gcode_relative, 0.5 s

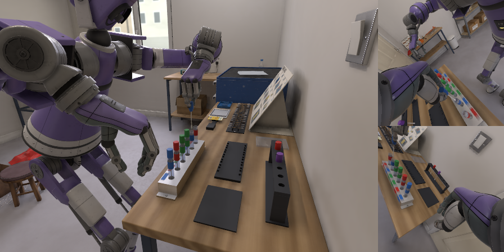R 376 -286 984, 0 0 -100, 87 50 0, 19, tips 15 30 125, 21 64 125, 4 64 125, -12 64 122. L 376 65 1008, 0 -1 -100, 17 98 -1, 3, tips 15 -34 124, 16 -60 125, 7 -44 63, -10 -42 56. Base. Camera 588 -564 1190, -31 88 -37, 95 32 -2

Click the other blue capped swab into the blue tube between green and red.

T1 G91 G1 X0.0 Y0.0 Z0.0 A0.0 B0.0 C0.0 S19.5
T2 G91 G1 X0.7 Y-1.0 Z-33.7 A-0.8 B0.2 C-0.1 S0.0
